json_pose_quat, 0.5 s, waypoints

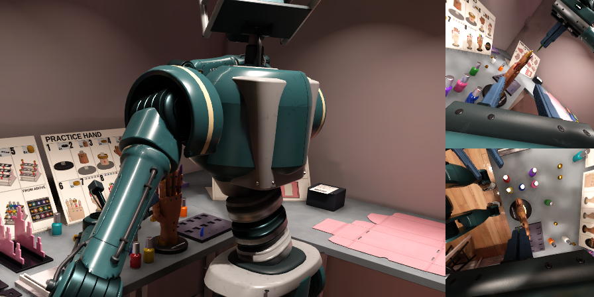R 334 -102 295, 5 0 -100, 100 3 5, 2. L 290 42 183, 38 -93 0, -83 -34 45, 56. Base. Camera -479 772 527, 58 -79 -18, -79 -60 7
{"right": {"position": [0.334, -0.102, 0.295], "rotation": [0.018, 0.698, 0.716, 0.019], "gripper": 0.002}, "left": {"position": [0.290, 0.042, 0.183], "rotation": [0.519, 0.662, -0.248, 0.480], "gripper": 0.056}, "base": [0.000, 0.000, 0.000]}

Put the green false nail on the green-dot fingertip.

{"right": {"position": [0.342, -0.108, 0.275], "rotation": [0.020, 0.706, 0.708, 0.021], "gripper": 0.008}, "left": {"position": [0.290, 0.043, 0.183], "rotation": [0.594, 0.696, -0.130, 0.383]}}
